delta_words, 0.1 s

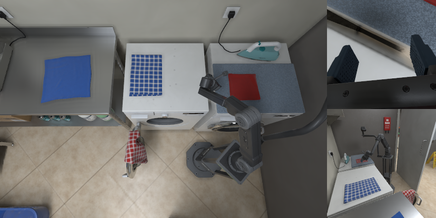R 334 995 464, 51 78 36, 57 0 -82, 82. Camera 1957, 0 96 28, 100 0 0

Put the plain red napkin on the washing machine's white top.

R right 46 down 1 away 22 cw 9 close 5
